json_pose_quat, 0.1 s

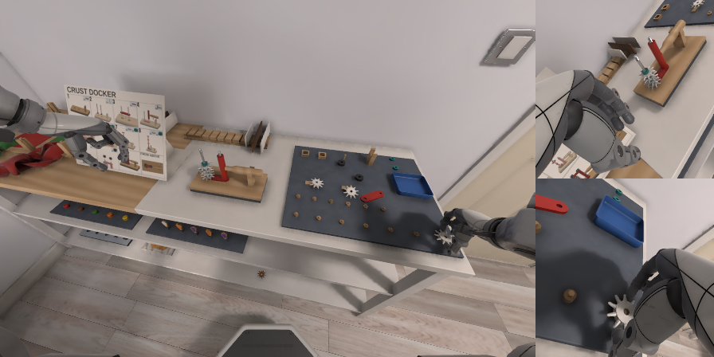R 394 -501 20, 0 0 -100, 91 -41 0, 29, tips 15 19 122, 16 82 124, 7 47 80, -11 44 71. L 511 406 204, 0 0 -100, -78 62 0, 30, tips 15 -28 135, 26 -74 136, 7 -74 135, -11 -44 71. Base. Head 0 46. Camera 134 0 529, 70 0 -72, 0 -100 0
{"right": {"position": [0.394, -0.501, 0.020], "rotation": [0.001, -0.840, -0.542, 0.001], "gripper": 0.029, "thumb": [0.015, 0.019, 0.122], "index": [0.016, 0.082, 0.124], "middle": [0.007, 0.047, 0.080], "ring": [-0.011, 0.044, 0.071]}, "left": {"position": [0.511, 0.406, 0.204], "rotation": [0.000, -0.434, 0.901, -0.001], "gripper": 0.030, "thumb": [0.015, -0.028, 0.135], "index": [0.026, -0.074, 0.136], "middle": [0.007, -0.074, 0.135], "ring": [-0.011, -0.044, 0.071]}, "base": [0.000, 0.000, 0.000], "head": [0.002, 0.797]}

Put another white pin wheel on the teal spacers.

{"right": {"gripper": 0.026, "thumb": [0.016, 0.023, 0.122], "index": [0.017, 0.078, 0.124], "ring": [-0.011, 0.044, 0.070]}, "left": {"position": [0.511, 0.405, 0.204], "rotation": [0.000, -0.434, 0.901, -0.002]}, "head": [0.003, 0.797]}
